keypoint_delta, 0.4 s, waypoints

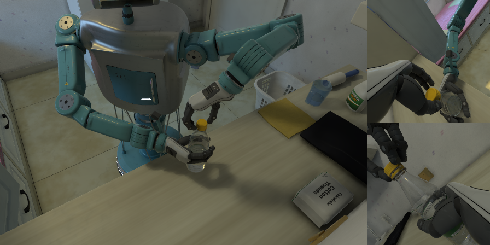R 104 637 488, 95 2 31, 31 0 -95, 17, tips 17 26 122, 22 64 123, 5 53 123. L 65 520 478, 0 100 0, 95 0 32, 34, tips 15 -19 124, 23 -68 125, 6 -68 125. Camera 1577, 3 74 67, 100 -4 0

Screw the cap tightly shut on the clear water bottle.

R500499500504501485495501513t502527491i499491498m500489495 L500500500496500495504500506t500500500i500506500m500506500
